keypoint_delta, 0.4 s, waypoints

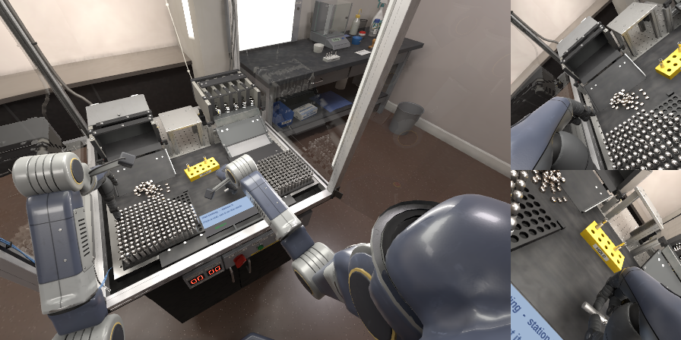R -92 636 510, 13 98 11, -64 0 77, 0, tips 17 35 106, 19 55 108, 7 43 67, -10 41 60, -22 41 55. L -365 468 344, 0 100 0, 48 0 -88, 96, tips 15 12 123, 21 -106 124, 4 -106 125, -13 -107 122, -28 -104 102. Camera 658, 0 73 69, 100 0 0

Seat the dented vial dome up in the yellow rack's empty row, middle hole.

R490501500501501487510501493t500502499i500498499m500500500r500500500l500500500 L500500500500500500500500500
